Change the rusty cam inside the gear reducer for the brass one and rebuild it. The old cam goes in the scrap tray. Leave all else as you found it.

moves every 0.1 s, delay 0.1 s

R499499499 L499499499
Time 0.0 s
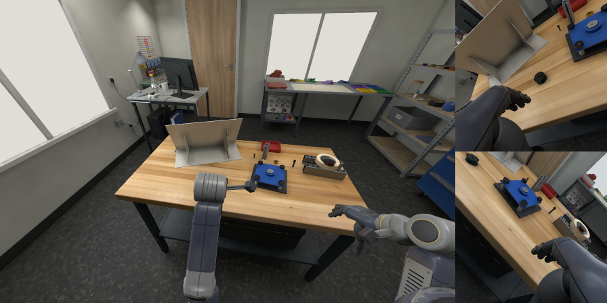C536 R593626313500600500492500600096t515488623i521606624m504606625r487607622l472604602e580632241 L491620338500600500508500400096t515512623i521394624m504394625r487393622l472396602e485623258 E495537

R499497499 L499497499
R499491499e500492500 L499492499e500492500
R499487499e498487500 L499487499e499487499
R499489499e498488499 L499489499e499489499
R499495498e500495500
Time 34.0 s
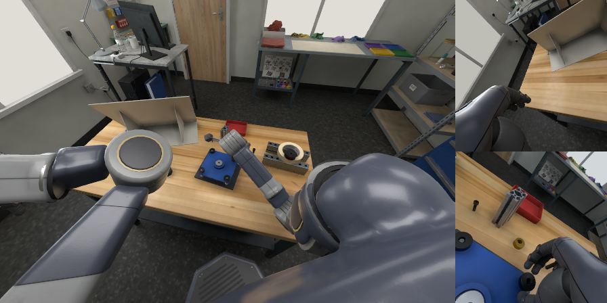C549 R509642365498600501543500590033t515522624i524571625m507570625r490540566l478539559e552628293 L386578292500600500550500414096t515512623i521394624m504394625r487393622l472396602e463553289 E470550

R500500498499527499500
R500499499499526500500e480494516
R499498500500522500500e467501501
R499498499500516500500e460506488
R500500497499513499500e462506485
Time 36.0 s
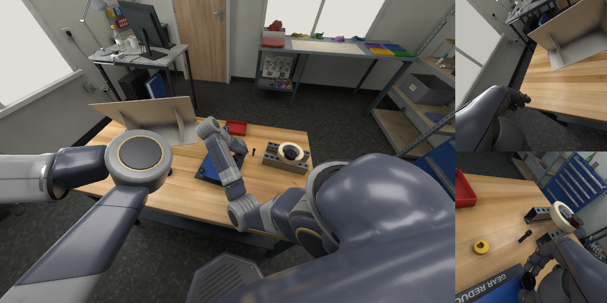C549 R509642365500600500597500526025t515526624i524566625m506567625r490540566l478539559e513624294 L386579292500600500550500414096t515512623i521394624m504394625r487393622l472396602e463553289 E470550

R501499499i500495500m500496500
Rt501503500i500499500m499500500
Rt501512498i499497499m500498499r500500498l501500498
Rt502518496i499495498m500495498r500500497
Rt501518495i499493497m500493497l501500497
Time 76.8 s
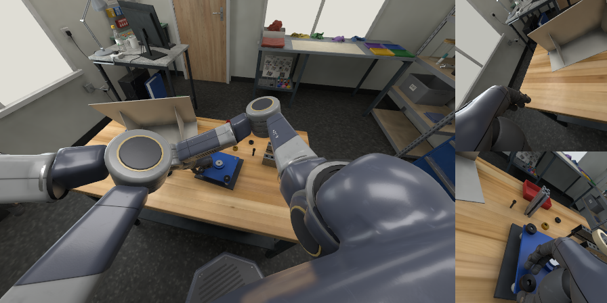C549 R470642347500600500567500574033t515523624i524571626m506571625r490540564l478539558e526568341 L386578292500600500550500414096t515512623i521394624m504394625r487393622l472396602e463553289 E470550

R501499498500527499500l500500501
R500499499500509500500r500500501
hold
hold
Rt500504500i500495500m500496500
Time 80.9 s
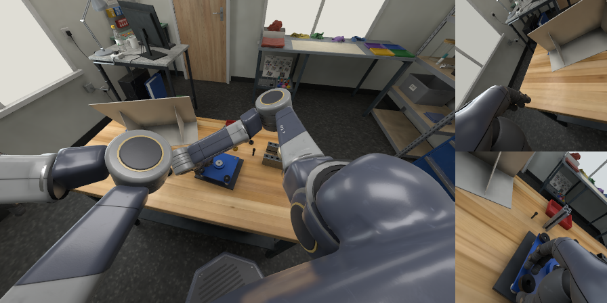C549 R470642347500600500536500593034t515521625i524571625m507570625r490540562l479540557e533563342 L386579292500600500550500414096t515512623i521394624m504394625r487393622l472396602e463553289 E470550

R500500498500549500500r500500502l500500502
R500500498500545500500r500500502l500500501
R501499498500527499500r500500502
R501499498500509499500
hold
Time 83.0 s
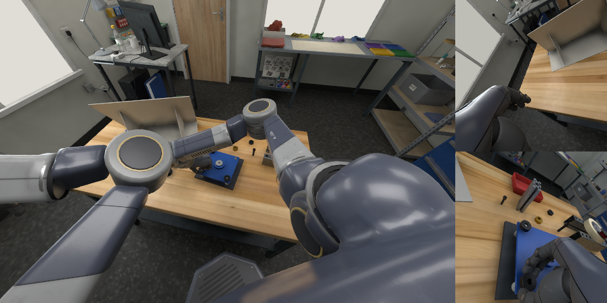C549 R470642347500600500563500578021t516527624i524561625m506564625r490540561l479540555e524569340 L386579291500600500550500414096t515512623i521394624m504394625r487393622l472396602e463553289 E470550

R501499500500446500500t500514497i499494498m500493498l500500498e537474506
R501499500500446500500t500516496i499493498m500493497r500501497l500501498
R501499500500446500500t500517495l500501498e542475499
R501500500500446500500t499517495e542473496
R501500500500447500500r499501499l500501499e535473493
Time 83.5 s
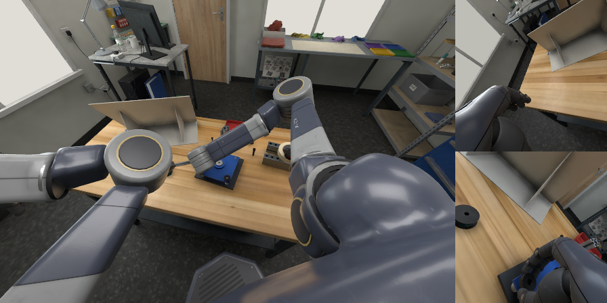C549 R470642347500600500466500594020t516527624i524560625m506563625r490541557l479541552e544556343 L386578292500600500550500414096t515512623i521394624m504394625r487393622l472396602e463553289 E470550

R501500500500450500500e523469492
R501499501500468501500
R501499502500489501500m499492497r500502499
hold
hold
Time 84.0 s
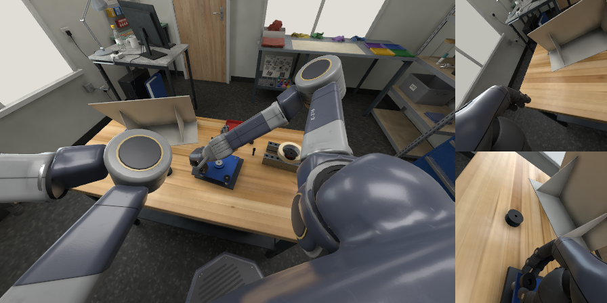C549 R470641346500600500418500558020t516527624i524561625m506563625r490542556l478542551e554543340 L386578292500600500550500414096t515512623i521394624m504394625r487393622l472396602e463553289 E470550

R501500502500502500500t499512497i498494498m500494498
R501500502500505500500t500505499i499498499m500497499
R501499502500512500500t500499500i500501500m500501500r500499500
R501500502500522500500t500498500i501502500m500502500
R501500502500534500500t500497500i500503500m500503500e487522506
R500499501501544500500t500496500i500503500m500504500
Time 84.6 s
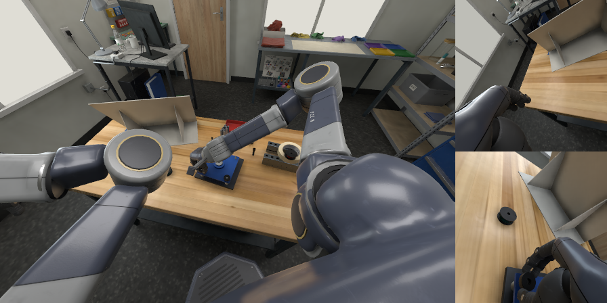C549 R470641347500600500430500571024t516525624i525563626m506565625r490542556l478542551e554548341 L386578292500600500550500414096t515512623i521394624m504394625r487393622l472396602e463553289 E470550

R499499500501548500500t500496500i499507500m500505500r500498502l500500502e463525506
R499500499500549500500t500497500r500499506l501498505
R499499498500549500500t499501500r500499506l500499503e457523500
R500500498501548500500i500501500l501498505
R500500498501548499500r500500502e463522495
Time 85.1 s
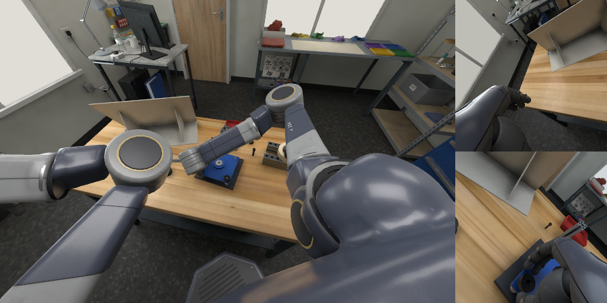C549 R470642347499600500509500600035t515521624i524571625m506571625r490541561l478540555e537561343 L386578292500600500550500414096t515512623i521394624m504394625r487393622l472396602e463553289 E470550

R501500498500549499500t500501500r500500502
R500499498500549500500r500500502l500500502e472519492
R500500498500545500500r500500502e476510493
R500499499500527500500r500500502l500500501
R500499499500509500500
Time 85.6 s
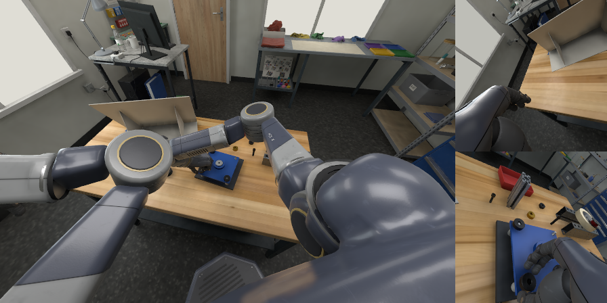C549 R471642347500600500584500554033t515523624i524571625m506571625r490540565l479539559e521572339 L386579292500600500550500414096t515512623i521394624m504394625r487393622l472396602e463553289 E470550

hold
hold
Rt500504500i500495500m500496500
Rt500505500m500495500
Ri500494500m500495500
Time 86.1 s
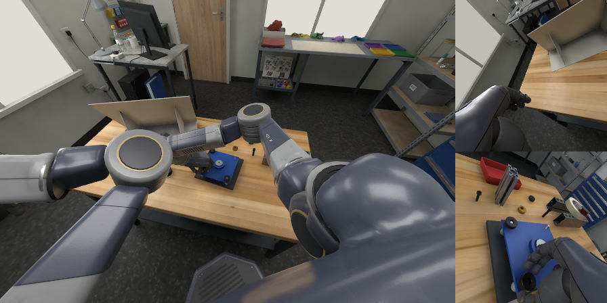C549 R471642347500600500588500547031t515524624i524570626m506570625r490540566l479539559e520572339 L386578291500600500550500414096t515512623i521394624m504394625r487393622l472396602e463553289 E470550

Rt500499500i500494500m500495500
Ri500494500m500495500
Ri500494500m501500500
Rt500505499i499498499m500498499
Rt501512498i499496498m500495498r500500498l500500498
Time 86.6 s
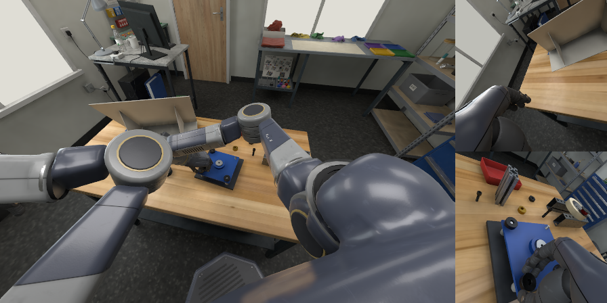C549 R471642347500600500588500547024t515524624i524561626m506565626r490540566l479539559e520572339 L386578291500600500550500414096t515512623i521394624m504394625r487393622l472396602e463553289 E470550

R500500499500497500500t501514497i499495497m500493497r500500497l501500497
R500500499500480500500t501512497i499494498e507492503
R500499499500462500500i499493498r500500497l501501497
R501499500500451500500r500500497e525479508
R501499500500447500500t500513497m499492497l500500498
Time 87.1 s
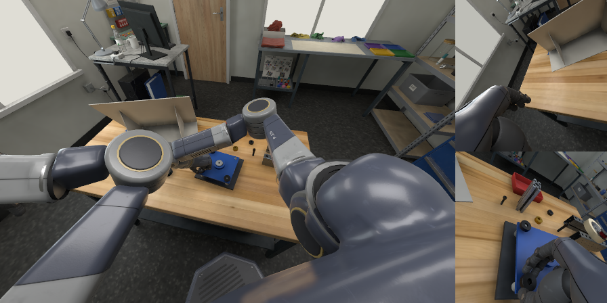C549 R470642347500600500563500578021t515527624i524561625m507564625r490540562l479540556e524569340 L386579291500600500550500414096t515512623i521394624m504394625r487393622l472396602e463553289 E470550

R500499500500446500500t501516496i498493498r500500497l500500498e535477505
R500499500500446500500t500518495l500500498e540473503
R501499500500446500500r500501497l500501498
R501500500500446500500i499492497l500501498e543475496
R501500500500447500500
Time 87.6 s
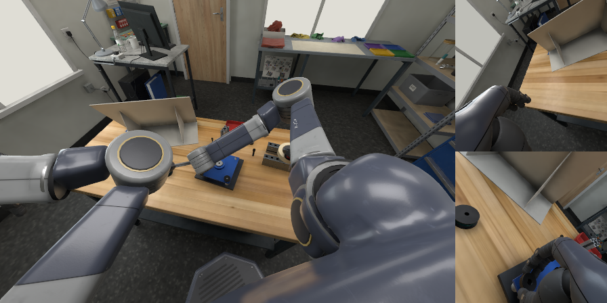C549 R470642347500600500466500594020t516527624i523561625m506563625r490541558l479541553e543556343 L386579292500600500550500414096t515512623i521394624m504394625r487393622l472396602e463553289 E470550

R501500500500450500500r499501499l500501499e522468492
R502499501500468501500
R501499502500489501500
Rt499517496m500492497r500501499
hold
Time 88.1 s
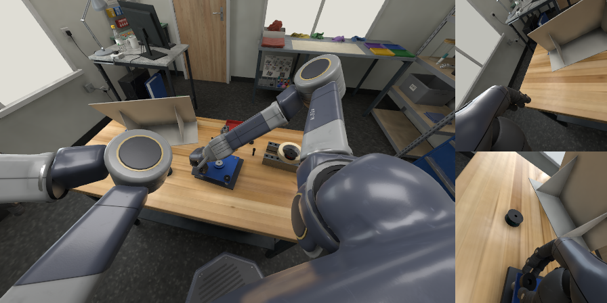C549 R470642346500600500419500558020t516527624i524561625m506563625r490542557l478542551e554543340 L386578292500600500550500414096t515512623i521394624m504394625r487393622l472396602e463553289 E470550

Rt499513497i499493499m500493498
R501500502t499505498i500497499m500497499
R501500502500504500500t500499500i500501500m500501500r500499500
R501500502500511500500t500498500i500502500m500502500
R501500502501520500500t500497500i499503500m500503500
R500500501501533500500t500496500i500504500m500504500e487525506
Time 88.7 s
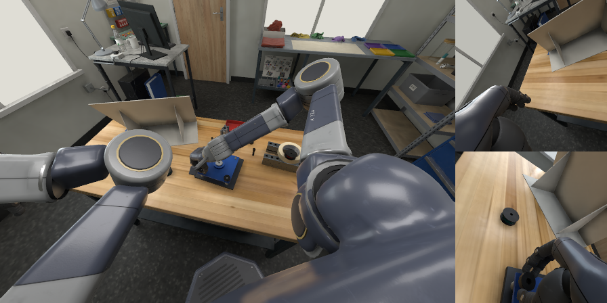C549 R470642347500600500425500567025t516525624i525564626m506565625r490541556l478542551e554545340 L386578292500600500550500414096t515512623i521394624m504394625r487393622l472396602e463553289 E470550

R499499500500543500500e474525507
R499499499500547500500t500499500i500505500m500503500r500500502l500499501e465524506
R500500499501549500500t499501500m500502500r500499504l500500503e459522504
R500499499501549500500m500502500r500499503l500499504
R500499499500549500500r500499506l500499502e462523498
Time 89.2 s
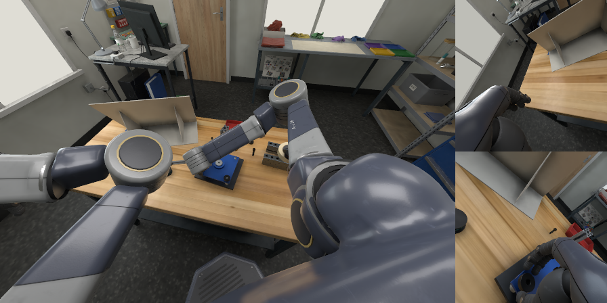C549 R470642347500600500498500600033t516522624i524570625m506570625r490541559l478541553e541558343 L386578292500600500550500414096t515512623i521394624m504394625r487393622l472396602e463553289 E470550

R500500498500549500500l500500502
R500500498500549499500r500501503l500500502e465522493
R500500498500548499500r500500501
R500499498500546500500r500500501l500500502e476512493
R501500498500530500500r500500502
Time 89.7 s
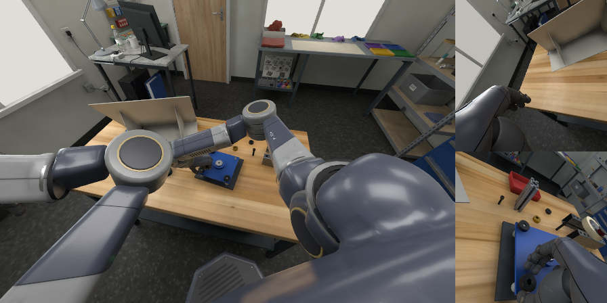C549 R471642347500600500578500562033t515523624i524570625m506571625r490540564l478541557e524570340 L386579292500600500550500414096t515512623i521394624m504394625r487393622l472396602e463553289 E470550

Rl501499503
hold
Rl501499501
R500499499500500500500t500503500i500496500m500496500
Rt500505500i500495500m500495500
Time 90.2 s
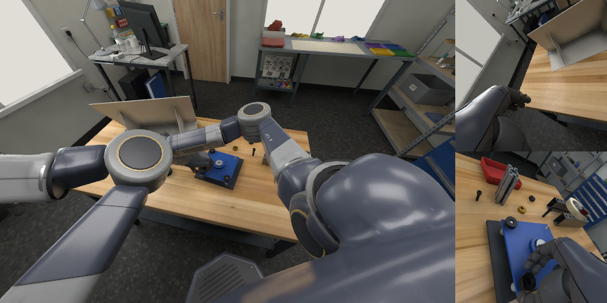C549 R471642347500600500588500548032t515523624i524570625m506571625r490540566l479540559e520571339 L386578291500600500550500414096t515512623i521394624m504394625r487393622l472396602e463553289 E470550

Rt500505500i500494500m500495500
Rt500502500i500494500m500495500
Rt500499500i500494500m500495500
Rt500501500i499499500m500499500
Rt500509498i499498499m500498498r500500499
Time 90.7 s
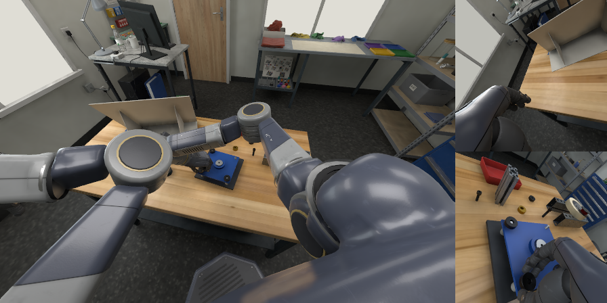C549 R471642347500600500588500547023t515525625i524562626m506564626r490540566l479539559e520571339 L386578291500600500550500414096t515512623i521394624m504394625r487393622l472396602e463553289 E470550

Rt501516496i499495498m500495497r500500497l500500497
R500500499500498500500t501520494i499492497m500492496
R501499500500482500500t501518495m500492497r500500497l501500497e507492503
R501499500500463500500i498491497m500491497r500500497l501501498
R501499500501452500500l501501498e522480507
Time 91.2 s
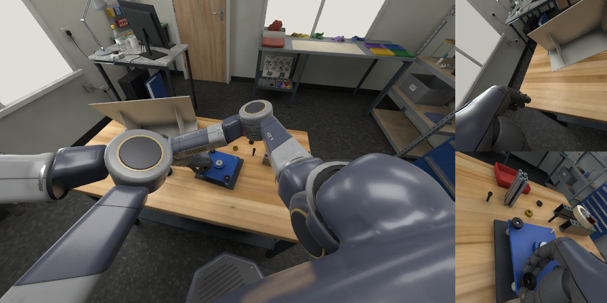C549 R471642347500600500577500563020t515528624i524562625m506564625r490540562l479540556e521570340 L386578291500600500550500414096t515512623i521394624m504394625r487393622l472396602e463553289 E470550

R501499500500448500500i499492498m500492497r500500497l500500498
R501499500500446500500l500500498e536474506
R500499501500445500500i499493498r500501497l500500498
R500499501500445500500e544474500
R501499500500446500500r500501498l500501498
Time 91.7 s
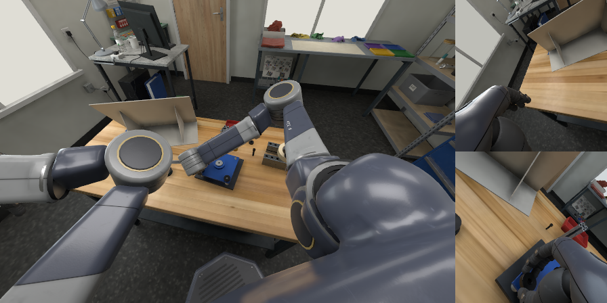C549 R470642347500600500488500599020t516527624i524561625m506563625r490541558l479540553e538558343 L386579292500600500550500414096t515512623i521394624m504394625r487393622l472396602e463553289 E470550

R501500500500447500500e539473494
R501500501500449500500r499501499e524467492
R501499501500465501500
hold
R500499502500498501500t499518495r500501499l500501500
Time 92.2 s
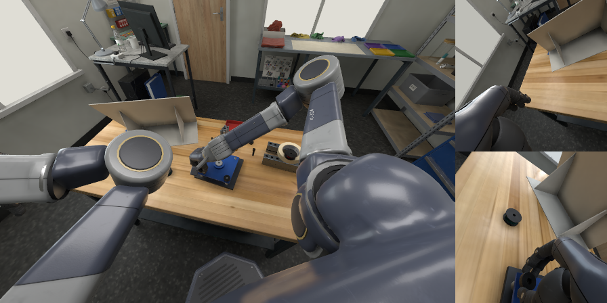C549 R470642347500600500419500559020t517527624i524562625m506563625r490542557l478541551e553543340 L386579292500600500550500414096t515512623i521394624m504394625r487393622l472396602e463553289 E470550

hold
Rt499515496i499493498m500494498
R500500502500502500500t499506498i499497499m500497499
R500500501500503500500t500499500i500501500m500501500r500499500l500499500
R500500501501510500500t500498500i500502500m500502500
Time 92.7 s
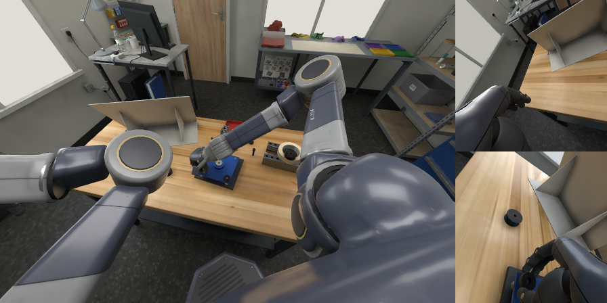C549 R470642347500600500419500559022t517526624i524562625m507564625r490543556l478542551e554543340 L386578292500600500550500414096t515512623i521394624m504394625r487393622l472396602e463553289 E470550

R500500501501519500500t500497500i500503500m500503500e498515504
R500499501500531500500t500497500i500504500m500504500
R500499500500542500500t499496500i500507500m500505500r500499502l501499503e475525506
R500500499500547500500t499498500i500505500r500499506
R499499498500548500500t499500500r500499505l501498504e460523504
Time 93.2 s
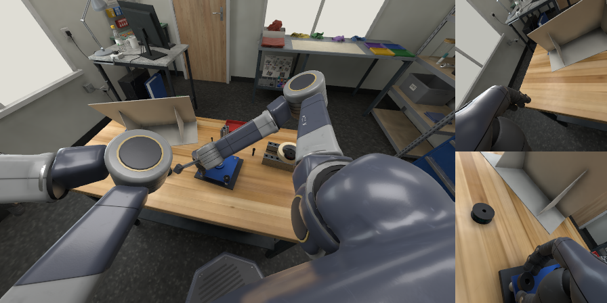C549 R470641347500600500461500592033t516522625i524569626m507569625r490541557l478541553e549552342 L386578292500600500550500414096t515512623i521394624m504394625r487393622l472396602e463553289 E470550

R500499498501549500500t499502500i499501500l500499505
R500500498501549499500r500500502l500499504e458523498
R500500498500548499500r500500502l500500504
R500499499500548500500r500500502l501500502e468520494
R501500498500549500500r500500502
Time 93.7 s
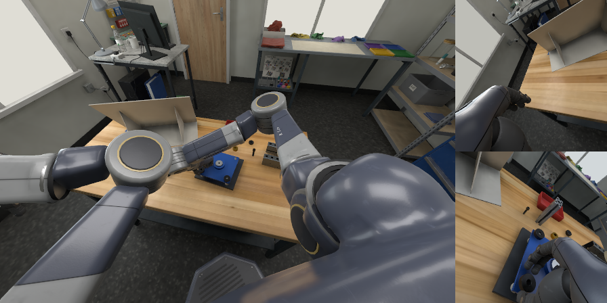C549 R471642347500600500549500587033t515523625i523571625m507570625r490540563l478539559e530565342 L386579292500600500550500414096t515512623i521394624m504394625r487393622l472396602e463553289 E470550

R500500498500547500500r500500502e475518492
R500500498500531500500r500500502
R500499499500512500500
R501499499
hold
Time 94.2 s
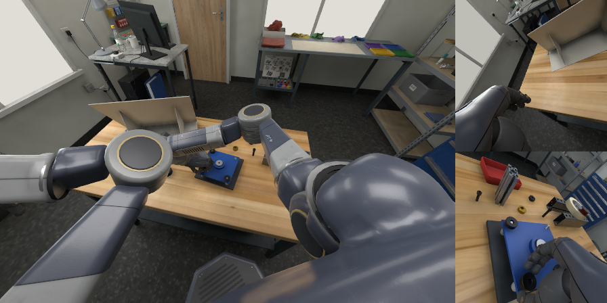C549 R471642347500600500588500547033t515523625i523571625m507570625r490540566l479539559e520572339 L386579291500600500550500414096t515512623i521394624m504394625r487393622l472396602e463553289 E470550

Rt500503500i500497500m500498500
Rt500506500i500495500m500495500
Ri500495500
Rt499500500i500495500m500495500
Rt500499500i500495500m500495500
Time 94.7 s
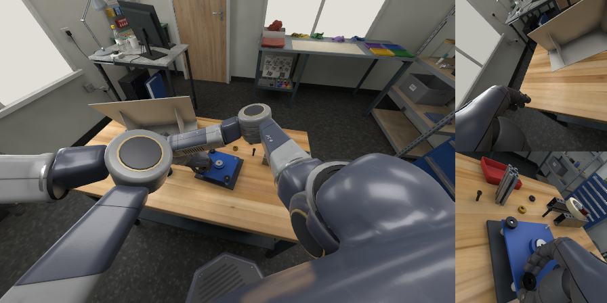C549 R471642347500600500588500547025t515526625i523566626m507566625r490540566l479539559e520572339 L386579292500600500550500414096t515512623i521394624m504394625r487393622l472396602e463553289 E470550

Ri500495500m499500500
Ri500494500m500501500
Rt500504499i500499499m500498499
Rt500510498i500497499m500495499r500500499l500500499
Rt501513497i499496498m500494498r500500497l500500497
R500500499500499500500t501513497i499494498m500494498l501500497
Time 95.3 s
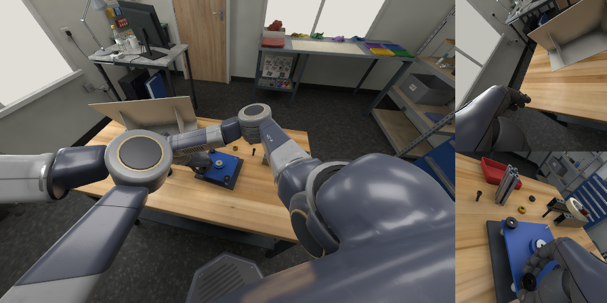C549 R471642347500600500588500547022t515526625i524562626m506564625r490540565l479539559e520572339 L386578291500600500550500414096t515512623i521394624m504394625r487393622l472396602e463553289 E470550

R500499499500484500500t501513497r500500497
R500499499500465500500i499494498m500494498r500500497l501501498e515485506
R500499500500453500500l500500498
R500499500500448500500i499493498m499493498r500500497l500500498e528478507
R501500500500446500500t500515496m499493497r500500497l500500498
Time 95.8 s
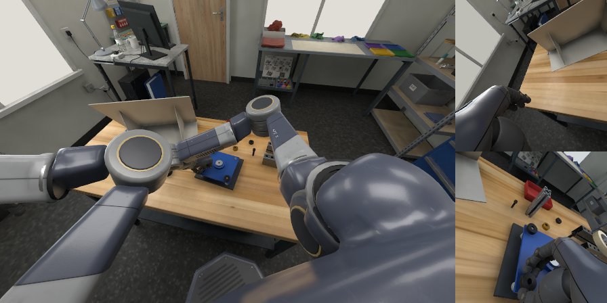C549 R470642347500600500550500587021t516527625i524561625m507564625r490540561l479539555e526567341 L386579291500600500550500414096t515512623i521394624m504394625r487393622l472396602e463553289 E470550

R501500500500446500500t501517495i499492498m500492497l500501498e540475504
R501500500500446500500t500518495m500492497r500501498l500501498
R501500500500446500500l500501498e545474497
R501500500500446500500r500501499e539470494
R501500500500448500500
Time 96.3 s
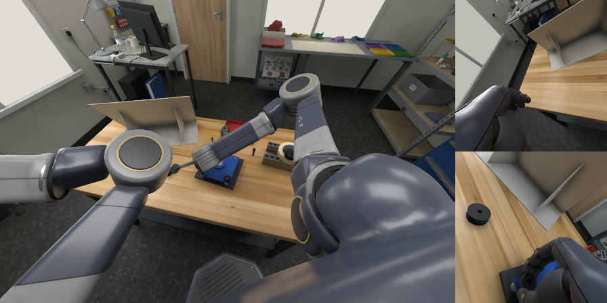C549 R470642347501600500451500587020t516527625i524560625m506563625r491541557l479541552e547554342 L386578292500600500550500414096t515512623i521394624m504394625r487393622l472396602e463553289 E470550

R501498500500464501500r499501499l500501499e511473493
R501495501500486501500
R501495502
Ri498492497r500502499
R500498501
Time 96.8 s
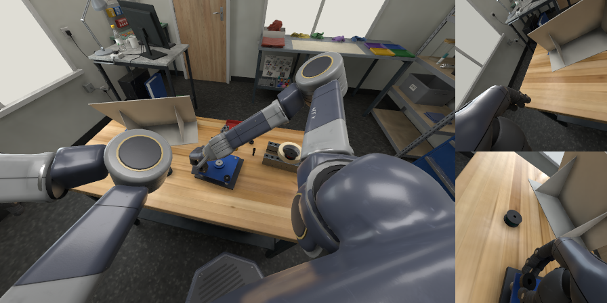C549 R470640346500600500419500558020t516527624i524561626m506563626r490542556l478542551e554542339 L386578292500600500550500414096t515512623i521394624m504394625r487393622l472396602e463553289 E470550

hold
hold
R500495501
R500489501
R494485495500502500500t500516495
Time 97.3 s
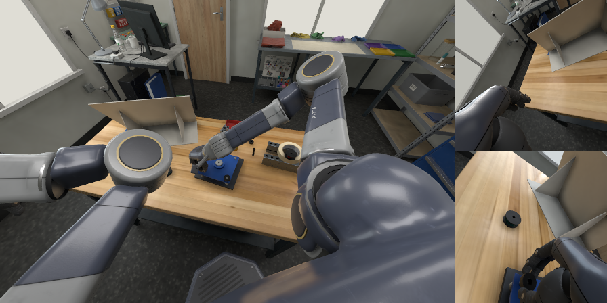C549 R470639347500600500419500559020t515527624i524561625m506563626r490543556l478542551e554541339 L386578292500600500550500414096t515512623i521394624m504394625r487393622l472396602e463553289 E470550

R484485486500505500500t500512497i499495498m500494497
R472493476500507500500
R463504468500507500500e460522510
R465520470500507500500e453531508
R474533478501507500500t501512497e460538505
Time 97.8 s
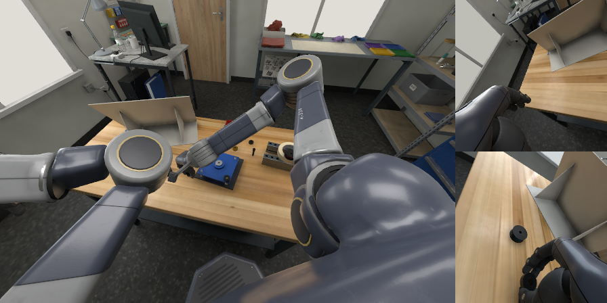C549 R457637336500600500425500566020t515527624i524561625m506564625r490543556l478542551e543544341 L386579292500600500550500414096t515512623i521394624m504394625r487393622l472396602e463553289 E470550

R486537486501507500500t501513496i499494498m500492497e473540502
R494532493500507501500t501515496i498493498e483533499 Le500500500
R499523497500505501500
R500513499t501514496i499494498
R500506499t501512497i499495498m499493497
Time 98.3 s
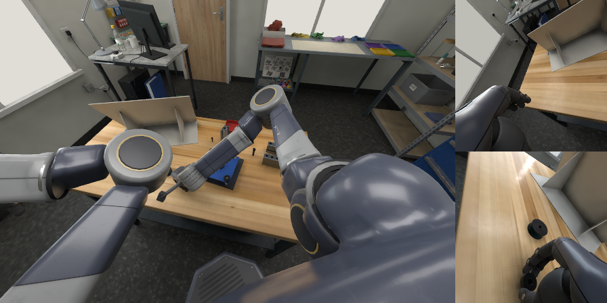C549 R451653331500600500433500575020t515527624i523561625m507564625r490543556l478542551e530561342 L386578291500600500550500414096t515512623i521394624m504394625r487393622l472396602e463553289 E470550

R500502499
Ri499495499
Rm500493498
Rt501511498m500494498
R501500499t501505499i500498499m500497499
R501499499t500499500i500500499m500500499
Rt500498500i500502500m500502500
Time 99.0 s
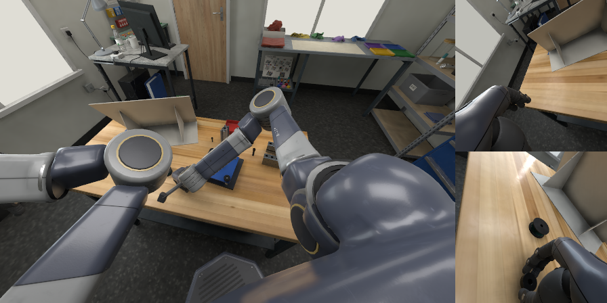C549 R451654331500600500433500574021t515526624i524561625m506564625r490543556l478542551e529563342 L386578292500600500550500414096t515512623i521394624m504394625r487393622l472396602e463553289 E470550

R501499499t500497500i500503500m500503500
R501491499t500497500i500504500m500504500
R501480499500501500500t500492500i500511500m500509500r500499502l500499501
R503471503500514500500i500512500m500509500r500498506l501498505e496485500
R507467510500532500500r500499504l500499504e489488499 Le500500500
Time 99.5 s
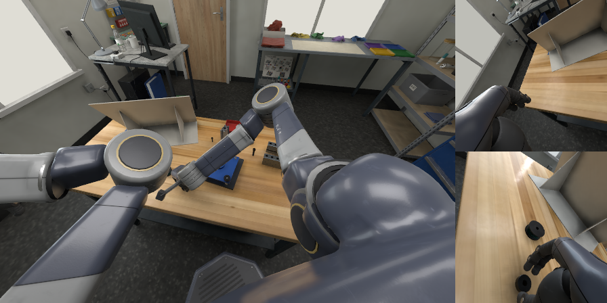C549 R452649331500600500436500577036t515520624i524570625m506572625r490543557l478541551e531560342 L386578292500600500550500414096t515512623i521394624m504394625r487393622l472396602e463553289 E470550

R514469522500543500500m500503500r500497504l500500504e491493499 Le500501500
R523475534500546499500r500498504l500499504e500497500
R529481543500546499500l501499504e506498501
R533487547501546500500l501499503e507500501
R534492548501546500500r500500502e506506501
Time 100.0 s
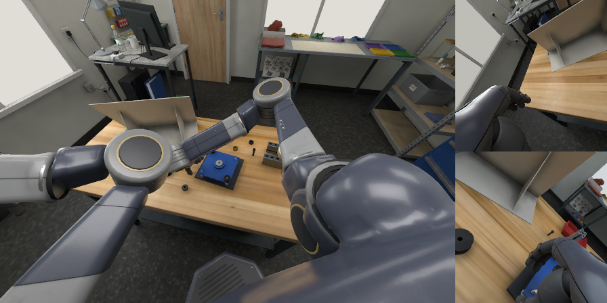C549 R463635348500600500511500599045t515516624i524576625m506576625r490540564l479539558e530556342 L386579292500600500550500414096t515512623i521394624m504394625r487393622l472396602e463553289 E470550

R532494547500546500500e502509501
R529497542500546499500r500501501e495508500
R525499537501545499500e489511499 Le499502501
R518504527501543500500e484516497
R512512516501540500500e479519495
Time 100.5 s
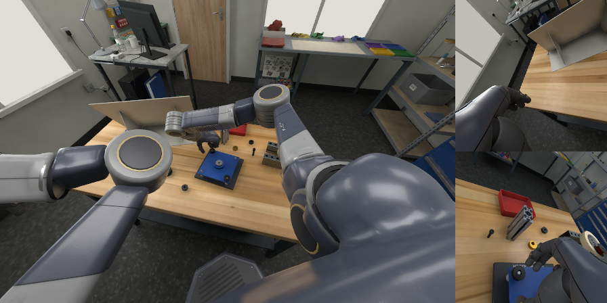C549 R479634372500600500583500556045t515516624i524576625m506576625r490540566l479539559e530561342 L386579291500600500550500414096t515512623i521394624m504394625r487393622l472396602e463554289 E470550

R506511507500527499500
R503504502500511499500
hold
hold
R500502499t500502500i500499500m500499500
